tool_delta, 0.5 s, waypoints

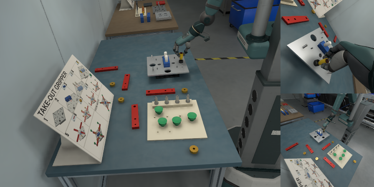R 182 531 1065, -4 97 23, -100 -4 0, 13, tips 15 32 124, 23 60 126, 6 59 125. Base. Camera 642, -7 59 80, 99 11 0

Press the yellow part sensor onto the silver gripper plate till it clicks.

R504500501500500500487t502522492i498487495m499489495 B500500500
